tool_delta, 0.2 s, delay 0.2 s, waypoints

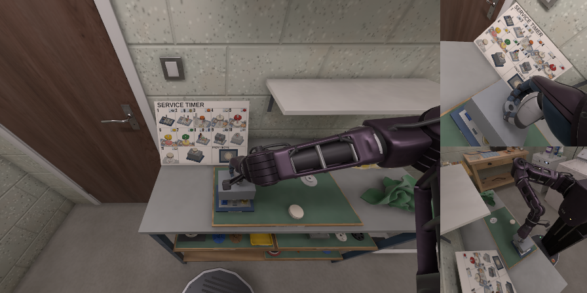R 52 416 275, 0 100 0, -26 0 96, 19, tips 12 23 104, 20 55 105, 5 56 105, -8 36 47, -18 35 43. Base. Camera 574, 0 70 72, 100 0 0

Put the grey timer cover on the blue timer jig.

R499500508500500497485t504530487i498484494m500485494r500500500l500500500 B500500500
